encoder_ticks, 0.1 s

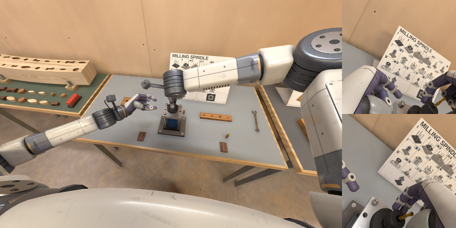R joints 103 10 -110 103 60 -74 102, 529 52 212, 0 0 -100, 100 0 0, 31, tips 15 23 125, 23 70 125, 7 70 125, -10 40 66, -21 39 60. L joints 22 65 -48 120 12 -9 128, 511 143 212, 20 -94 -29, -98 -21 0, 21, tips 15 -22 124, 15 -71 125, 6 -43 74, -10 -40 66, -22 -39 60. Torso joints 705. Camera 124 10 649, 61 8 -79, 13 -99 0
3218,2159,796,3217,2735,1207,3206,31,15,23,125,23,70,125,7,70,125,-10,40,66,-21,39,60,2299,2789,1505,3413,2182,1943,3499,21,15,-22,124,15,-71,125,6,-43,74,-10,-40,66,-22,-39,60,705

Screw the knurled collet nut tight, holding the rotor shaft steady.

3218,2159,796,3218,2735,1207,3207,31,15,24,125,23,70,125,7,71,125,-10,41,66,-21,39,60,2298,2789,1506,3414,2182,1943,3499,21,15,-21,124,15,-71,125,6,-43,75,-10,-40,67,-21,-39,60,705
